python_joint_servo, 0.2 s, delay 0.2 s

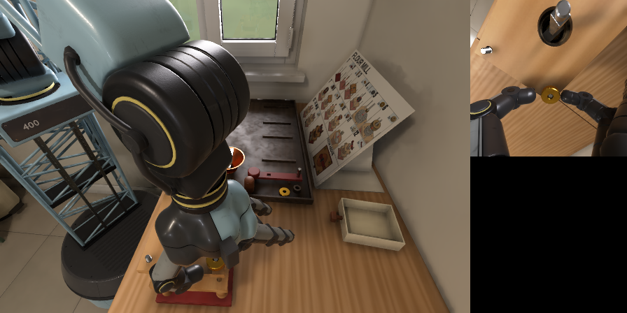R joints 14 41 15 92 -13 49 -62, 787 -40 1001, 0 0 -100, 37 93 0, 39, tips 0 -32 158, 30 124 157, 0 30 160, -30 123 159. Torso joints 555. Camera 912 -141 1364, -46 60 -66, 81 59 -3
arm.servo_j([0.238, 0.711, 0.265, 1.599, -0.228, 0.859, -1.077])
arm.gripper.move(0.039)
arm.move_thumb(0.000, -0.032, 0.158)
arm.move_index(0.030, 0.124, 0.157)
arm.move_middle(0.000, 0.030, 0.160)
arm.move_ring(-0.030, 0.123, 0.159)
torso.move(0.555)

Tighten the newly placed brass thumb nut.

arm.servo_j([0.236, 0.710, 0.264, 1.603, -0.226, 0.855, -1.070])
arm.gripper.move(0.030)
arm.move_thumb(0.000, -0.027, 0.158)
arm.move_index(0.030, 0.125, 0.157)
arm.move_middle(0.000, 0.026, 0.161)
arm.move_ring(-0.030, 0.125, 0.156)
